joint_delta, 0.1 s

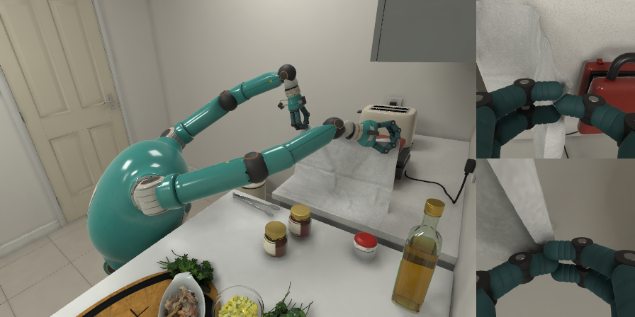R joints 128 39 -77 34 -127 36 -157, 906 -178 255, 97 -2 -24, 23 36 90, 0, tips 0 -6 129, 12 -1 129, -12 3 131. L joints 146 39 -86 43 -72 93 83, 664 63 235, 29 -13 -95, 69 72 11, 0, tips 0 9 129, 12 -3 130, -12 -3 130. Torso joints 373. Camera 304 -969 614, 6 90 -43, 99 -10 -7

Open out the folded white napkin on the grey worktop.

R477471491464487457499500t500507496i500497498m500493496 L473502493503492489487500t500493496i500506497m500505497
